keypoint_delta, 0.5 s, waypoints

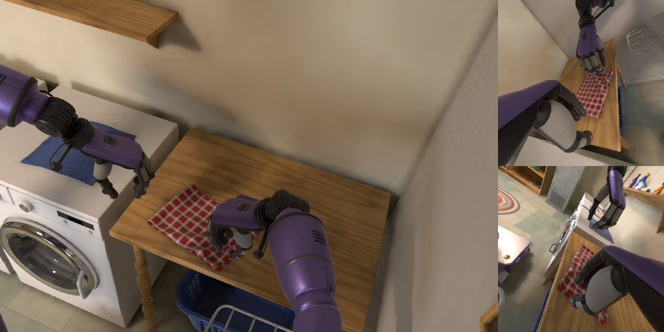R 43 1158 789, -1 100 1, -82 -2 58, 33, tips 26 52 218, 37 111 219, 7 111 219, -22 112 213, -48 115 191. L -297 1067 922, 0 100 0, -97 0 -24, 47, tips 26 -46 217, 37 -118 219, 7 -118 219, -22 -120 213, -48 -123 191. Camera 1222, 7 70 71, 100 -9 0

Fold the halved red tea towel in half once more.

R470535489503500498495499503t500500500i500501500r500500500l500500500 L500500500504500501496500499t500500500l500500500
